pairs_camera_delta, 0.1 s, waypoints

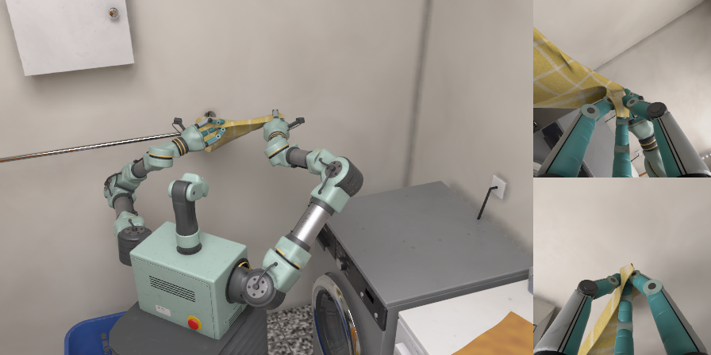R 28 -208 1913, -4 -56 83, 2 83 56, 0, tips 0 -6 147, 9 1 149, 1 7 147. L -153 -177 1873, 78 -46 43, -16 -80 -58, 0, tips 0 8 148, 4 -5 147, -6 -4 148. Camera 2064, -2 -86 -50

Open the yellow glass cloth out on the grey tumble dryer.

R: position x=+80 y=+7 z=-39 rotation rx=-0.9 ry=+3.5 rz=+2.3 grip=+43 thumb thumb_x=+0 thumb_y=+27 thumb_z=-19 index index_x=-38 index_y=-17 index_z=-32 middle middle_x=+29 middle_y=-24 middle_z=-31 | L: position x=+80 y=+7 z=-44 rotation rx=-0.1 ry=+4.4 rz=+4.1 grip=+41 thumb thumb_x=+0 thumb_y=-30 thumb_z=-20 index index_x=-32 index_y=+20 index_z=-30 middle middle_x=+34 middle_y=+20 middle_z=-32
